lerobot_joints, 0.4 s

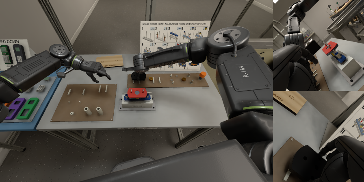R joints 96 30 -120 94 52 -63 100, 597 -140 39, 0 0 -100, 95 -30 0, 33, tips 13 7 105, 14 70 105, 6 36 53, -8 34 48, -17 32 45. L joints 78 34 -85 71 144 -73 -87, 518 61 133, -15 -40 -90, 32 84 -43, 46, tips 12 1 103, 13 -79 103, 5 -36 62, -8 -33 55, -18 -32 50. Torso joints 739. Base. Head -13 53. Camera 128 -17 534, 58 -14 -80, -23 -97 0
{"right_j1.pos": 96.0, "right_j2.pos": 29.7, "right_j3.pos": -119.8, "right_j4.pos": 94.3, "right_j5.pos": 51.5, "right_j6.pos": -62.6, "right_j7.pos": 99.8, "right_grip.pos": 41, "right_thumb_x.pos": 12.8, "right_thumb_y.pos": 7.5, "right_thumb_z.pos": 104.5, "right_index_x.pos": 13.6, "right_index_y.pos": 69.6, "right_index_z.pos": 105.3, "right_middle_x.pos": 5.5, "right_middle_y.pos": 36.2, "right_middle_z.pos": 53.2, "right_ring_x.pos": -8.2, "right_ring_y.pos": 34.5, "right_ring_z.pos": 48.2, "right_little_x.pos": -17.2, "right_little_y.pos": 31.9, "right_little_z.pos": 45.4, "left_j1.pos": 78.4, "left_j2.pos": 34.5, "left_j3.pos": -85.2, "left_j4.pos": 71.5, "left_j5.pos": 144.0, "left_j6.pos": -73.5, "left_j7.pos": -86.8, "left_grip.pos": 57, "left_thumb_x.pos": 12.2, "left_thumb_y.pos": 0.5, "left_thumb_z.pos": 102.7, "left_index_x.pos": 13.0, "left_index_y.pos": -79.5, "left_index_z.pos": 103.3, "left_middle_x.pos": 5.5, "left_middle_y.pos": -36.1, "left_middle_z.pos": 61.9, "left_ring_x.pos": -8.4, "left_ring_y.pos": -33.3, "left_ring_z.pos": 55.0, "left_little_x.pos": -18.0, "left_little_y.pos": -32.4, "left_little_z.pos": 49.7, "t1.pos": 739.0, "forward.pos": 0.0, "left.pos": 0.0, "turn_left.pos": 0.0, "pan.pos": -13.1, "tilt.pos": 53.3}

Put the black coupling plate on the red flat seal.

{"right_j1.pos": 105.9, "right_j2.pos": 34.4, "right_j3.pos": -116.7, "right_j4.pos": 110.1, "right_j5.pos": 57.1, "right_j6.pos": -71.6, "right_j7.pos": 100.2, "right_grip.pos": 22, "right_thumb_x.pos": 15.5, "right_thumb_y.pos": 39.1, "right_thumb_z.pos": 97.6, "right_index_x.pos": 15.8, "right_index_y.pos": 40.6, "right_index_z.pos": 98.1, "right_middle_x.pos": 5.5, "right_middle_y.pos": 36.2, "right_middle_z.pos": 53.1, "right_ring_x.pos": -8.4, "right_ring_y.pos": 34.7, "right_ring_z.pos": 47.7, "right_little_x.pos": -16.6, "right_little_y.pos": 31.8, "right_little_z.pos": 45.6, "left_j1.pos": 78.4, "left_j2.pos": 34.5, "left_j3.pos": -85.2, "left_j4.pos": 71.6, "left_j5.pos": 144.0, "left_j6.pos": -73.4, "left_j7.pos": -86.8, "left_grip.pos": 57, "left_thumb_x.pos": 12.0, "left_thumb_y.pos": 0.7, "left_thumb_z.pos": 102.5, "left_index_x.pos": 13.1, "left_index_y.pos": -78.9, "left_index_z.pos": 103.3, "left_middle_x.pos": 5.5, "left_middle_y.pos": -36.2, "left_middle_z.pos": 62.0, "left_ring_x.pos": -8.4, "left_ring_y.pos": -33.4, "left_ring_z.pos": 54.4, "left_little_x.pos": -17.7, "left_little_y.pos": -32.3, "left_little_z.pos": 49.7, "t1.pos": 739.2, "forward.pos": 0.1, "left.pos": 0.0, "turn_left.pos": 0.0, "pan.pos": -13.0, "tilt.pos": 53.3}
